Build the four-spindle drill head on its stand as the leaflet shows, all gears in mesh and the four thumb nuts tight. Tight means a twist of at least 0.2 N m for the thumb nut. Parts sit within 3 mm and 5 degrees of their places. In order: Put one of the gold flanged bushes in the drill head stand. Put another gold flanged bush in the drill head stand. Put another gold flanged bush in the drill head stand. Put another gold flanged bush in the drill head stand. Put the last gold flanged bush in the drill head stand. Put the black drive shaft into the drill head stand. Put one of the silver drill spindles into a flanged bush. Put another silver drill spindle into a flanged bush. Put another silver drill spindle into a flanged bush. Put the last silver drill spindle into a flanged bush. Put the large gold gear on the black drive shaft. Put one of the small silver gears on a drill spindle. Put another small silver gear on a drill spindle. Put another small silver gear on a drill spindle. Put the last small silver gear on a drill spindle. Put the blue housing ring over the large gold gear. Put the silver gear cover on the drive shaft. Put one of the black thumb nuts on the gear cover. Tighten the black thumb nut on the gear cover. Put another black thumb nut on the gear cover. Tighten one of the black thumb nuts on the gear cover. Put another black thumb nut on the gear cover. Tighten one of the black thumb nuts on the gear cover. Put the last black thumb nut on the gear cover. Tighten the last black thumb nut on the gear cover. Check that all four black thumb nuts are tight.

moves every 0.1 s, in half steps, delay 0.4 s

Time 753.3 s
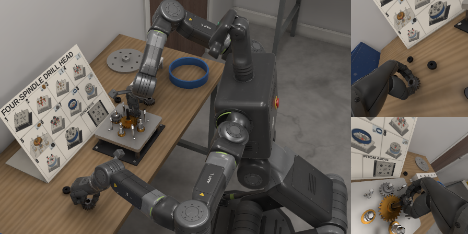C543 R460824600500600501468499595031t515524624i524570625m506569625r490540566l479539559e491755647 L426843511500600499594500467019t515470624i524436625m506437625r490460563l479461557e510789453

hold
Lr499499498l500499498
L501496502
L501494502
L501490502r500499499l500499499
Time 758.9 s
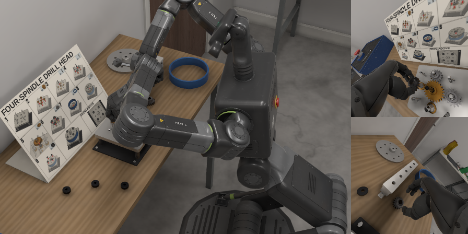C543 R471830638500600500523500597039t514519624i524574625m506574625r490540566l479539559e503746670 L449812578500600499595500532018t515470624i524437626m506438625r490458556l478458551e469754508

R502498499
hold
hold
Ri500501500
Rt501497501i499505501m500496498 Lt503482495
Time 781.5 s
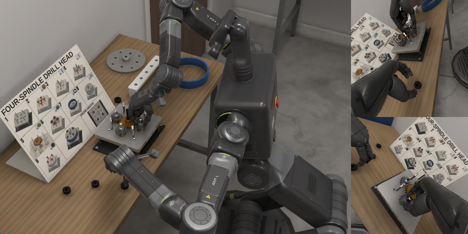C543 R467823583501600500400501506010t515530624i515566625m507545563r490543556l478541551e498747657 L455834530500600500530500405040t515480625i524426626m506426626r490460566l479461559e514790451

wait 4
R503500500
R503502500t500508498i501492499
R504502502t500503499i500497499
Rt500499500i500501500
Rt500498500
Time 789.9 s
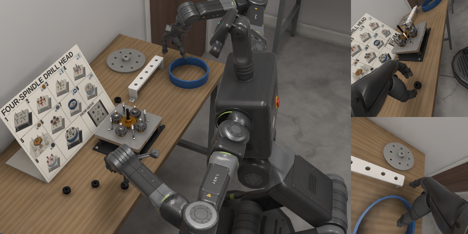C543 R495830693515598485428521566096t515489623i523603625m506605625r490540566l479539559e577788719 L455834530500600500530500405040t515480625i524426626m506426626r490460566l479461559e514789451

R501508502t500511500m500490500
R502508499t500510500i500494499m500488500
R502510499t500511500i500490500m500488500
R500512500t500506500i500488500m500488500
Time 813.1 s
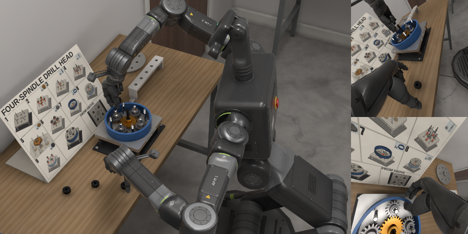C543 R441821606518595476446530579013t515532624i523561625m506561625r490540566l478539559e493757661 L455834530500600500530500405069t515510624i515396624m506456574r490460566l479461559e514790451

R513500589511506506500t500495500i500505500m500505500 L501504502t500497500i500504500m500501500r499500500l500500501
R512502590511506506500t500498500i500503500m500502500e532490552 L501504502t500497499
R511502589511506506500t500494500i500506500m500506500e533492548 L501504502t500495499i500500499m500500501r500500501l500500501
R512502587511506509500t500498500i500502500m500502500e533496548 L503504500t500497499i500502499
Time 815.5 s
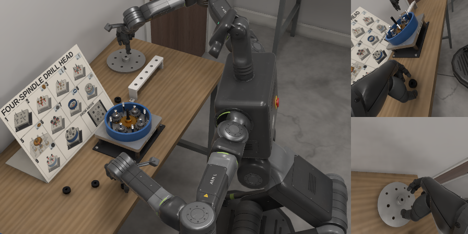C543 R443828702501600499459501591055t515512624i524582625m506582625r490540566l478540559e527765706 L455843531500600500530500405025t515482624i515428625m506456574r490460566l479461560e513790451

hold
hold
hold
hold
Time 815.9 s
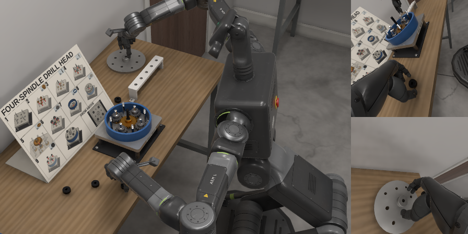C543 R443835704500600499459501591056t515511624i524582625m506582625r490540566l478539559e527768707 L455843531500600500530500405025t515481624i515426625m506457575r490460566l478461559e513790451

R500498500
hold
R502498499
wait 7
R500506500
R499514498
R500522500
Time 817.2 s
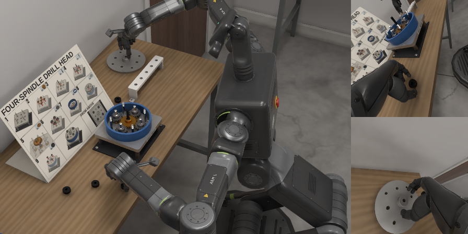C543 R443835704500600499459501591056t515511624i524582625m506582625r490540566l478539559e527768707 L455843531500600500530500405025t515481624i515426625m506457575r490460567l478461560e513790451

R501522502
R503520500
R502512499
R502508499
R502504499
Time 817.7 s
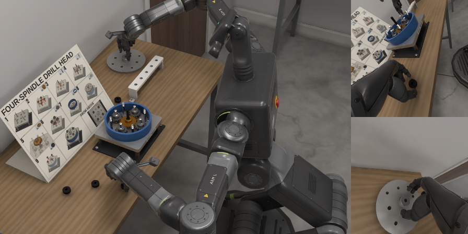C543 R443838704500600499459501591056t515511624i524582625m506582625r490540566l478539559e526769707 L455843531500600500530500405025t515481624i515426625m506457575r490460567l478461560e513790451

R502502499
hold
hold
Rt500504500i500497500m500497500
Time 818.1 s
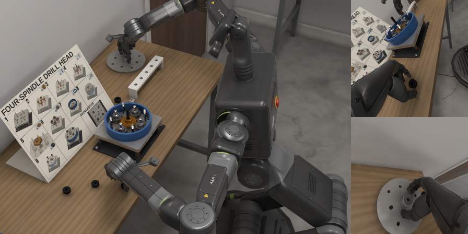C543 R443841704500600499459501591056t515511624i524582625m506582625r490540566l478539559e525771707 L455843531500600500530500405025t515481624i515426625m506457575r490460567l478461560e513790451

Rt500506500i500495500m500495500
Rm500495500
Rt500504500i500495500m500495500
Rt500504500i500495500m500495500
Rm500495500
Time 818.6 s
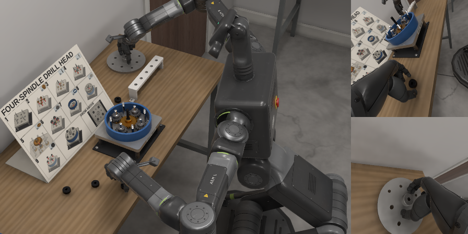C543 R443842704500600499459501591055t515512624i524582625m506581626r490540566l478539559e525771707 L455843531500600500530500405025t515481624i515426625m506457575r490460567l478461560e513790451

Rt500504500i500496500m500495500
Rt500504500i500496500m500495500
Rt500504500i500496500m500499499
R503498500t500504500i500496500m500500499
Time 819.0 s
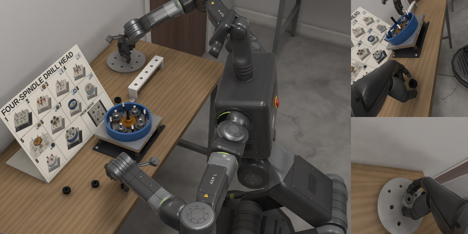C543 R443842704500600499459501591042t515518624i524575625m506575626r490540566l478539559e525771707 L455843531500600500530500405025t515481624i515426625m506457575r490460567l478461560e513790451

Rt500504500i500496500
Rt500504500i500501500
Rt500506498i499497499m500497499
Rt502520494i498489497m500490497r500500498l501500498
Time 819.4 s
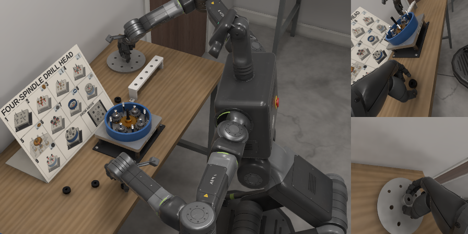C543 R443842704500600499459501591033t515523624i524571625m506571626r490540566l478540559e525771707 L455843531500600500530500405025t515481624i515426625m506457575r490460567l478461560e513790451

Rt503532488i498482495m499483494r500500497
Rt502525492i499486497m499487496l501500497
Ri498486497r500500497
Rm500488496r500500497l501500498
Rt503525491i498486496l500500498
Rr500500497l500500498
hold
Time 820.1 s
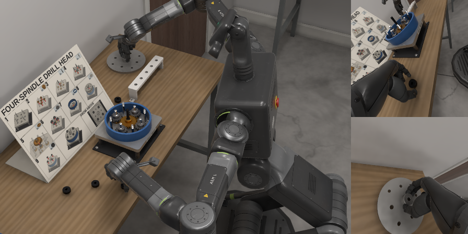C543 R443842704500600499459501591027t515527624i524568625m506570625r490540563l479540557e525771707 L455843531500600500530500405025t515481624i515426625m506457575r490460567l478461560e513790451

Rr500501497l500501498
L502504499
L502508499
Rr500501499l500501498 L502510499
L500506500
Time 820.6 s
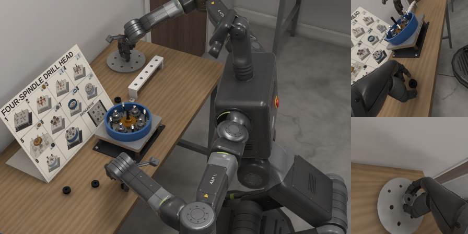C543 R443842704500600499459500591027t515527624i524568625m506570625r490540559l479540554e525771707 L455843531500600500530500405025t515481624i515426625m506457575r490460567l478461560e513790451

L501502502
Rr499501499
L503498500
Lt500497500i500503500
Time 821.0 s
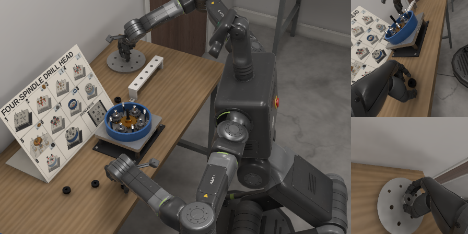C543 R443842704500600500459500591027t515527624i524568625m506570625r490541557l478541552e525771707 L455845530500600500530500405025t515481624i515426625m506457575r490460567l478461560e513791451

Lt500494500i500505500
hold
Lt500495500i500505500
Lt500496500i500505500
Lt500496500i500505500
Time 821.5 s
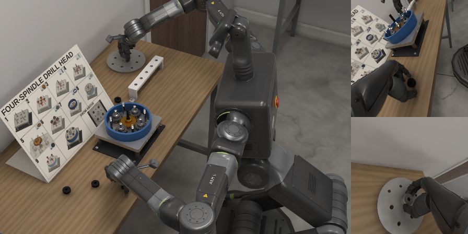C543 R443842704500600500459500591027t515527624i524568625m506570625r490542556l478542551e525771707 L455846530500600500530500405023t515479625i515427625m506457575r490460567l478461560e513791451

Lt500495500i500505500
Lt500499499i500502499
Lt500495498i500506498m500500498r500500498l501500499
Lt501490497i501510497m500500497r500500497l501500497
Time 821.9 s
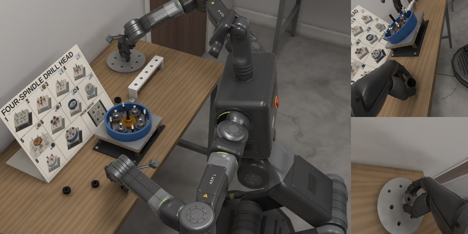C543 R443842704500600500459500591027t515527624i524568625m506570625r490542556l478542551e525771707 L455846530500600500530500405014t515473625i516433626m506457575r490460567l478461560e513791451

Lm500500497
Lt501490498m500500497r500500497l501500497
Lm500500497r500500497l501500497
Lm500500497r500500497
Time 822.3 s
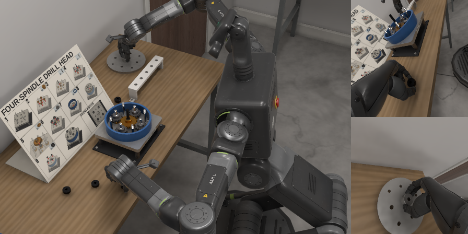C543 R443842704500600500459500591027t515527624i524568625m506570625r490542556l478542551e525771707 L455846530500600500530500405012t515473624i515435625m506456574r490460566l479461559e513791451

Lm500500497r500500497l500500498
Lm500500497r500500497l500500498
hold
Lm500500497r500499498l500499498
hold
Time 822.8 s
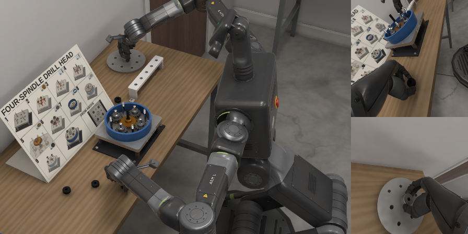C543 R443842704500600500459500591027t515527624i524568625m506570625r490542556l478542551e525771707 L455846530500600500530500405011t515472624i515435625m506456569r490460561l479461555e513791451

hold
R502492499 L503494500m500499498r499499499l500499499
R502482499 L502490499
R502468499t503527491i497485495m500487496r500501499 L502484499
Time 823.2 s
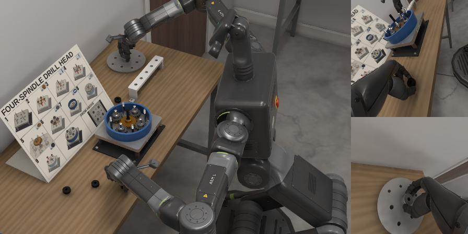C543 R443842704500600500459500591027t515527624i524568625m506570625r490542556l478542551e525771707 L455846530500600500530500405011t515472624i515435625m507456565r490460558l479460552e513791451

R502452499t504530488i497483494m500485494 L504480499r500499499l500499499
R502442496t504534486i497481493m500483493 L506474500
R502434493t504536485i498480493 L503468500
R501432492 L501468502
R502432490 L500470503
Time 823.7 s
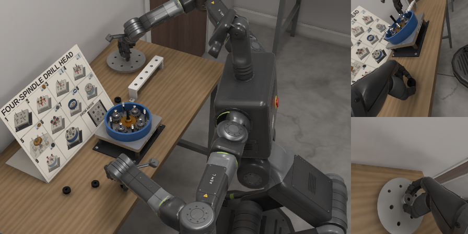C543 R443840704500600499459501591027t515527624i524568625m506570625r490542556l478542551e526770707 L454844530500600500530500405012t515472624i515435625m507455563r490459557l478459551e514791451

R505438485 L501470504
R509444477 L502470506
R513454463500502500500 L502468506
R515466453 L501468507
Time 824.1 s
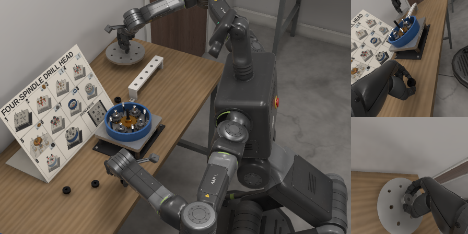C543 R443828702500600499459501591027t515527624i525568625m506569625r490543556l478542551e527766707 L455839531500600500530500405012t515472624i515435625m507455563r490458556l478458551e514790451

R517474446500502500500 L501470507
R517474446500504500500 L502470506
R518474447 L504470505
R520474446500502500500e490476482 L502470506
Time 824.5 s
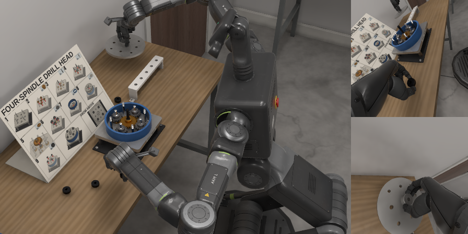C543 R444818698500600499460501592026t515527624i525568625m506569625r490543556l478542551e528762705 L455833532500600500530500405012t515472624i515435625m507455563r490458556l478458551e513789452

R520474446500502500500e489474481 L502474506
R520474446500504500500e486476478 L502478506
R518476445 L503484503
R517478446502504499500 L501488502
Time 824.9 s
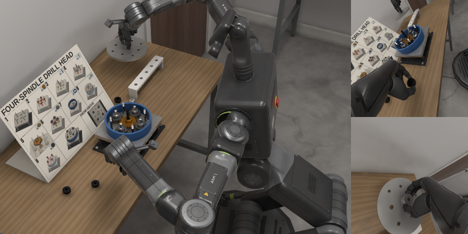C543 R447813687500600499462500592026t515527624i525568625m506569625r490543556l478542551e526758703 L455827533500600500530500405012t515472624i515435625m507455563r490458556l478458551e511788452

R515474444 L501490502
R518474447499502498500
R520474446499502498500
R520474446500504500500t506536485i496480493
